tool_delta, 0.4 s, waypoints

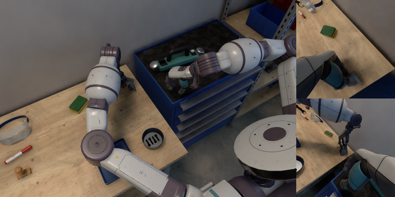R 111 857 659, -1 100 0, -80 -1 59, 31, tips 21 33 153, 30 84 154, 6 84 155. L -170 955 792, 54 79 28, 70 -61 37, 0, tips 21 -46 154, 30 -64 155, 5 -60 154. Camera 1032, -3 82 57, 100 3 0

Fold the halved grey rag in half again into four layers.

R500500501500500501499t500500500i500500500m500501500 L500452485500500500501t505464484i498526488m501510494
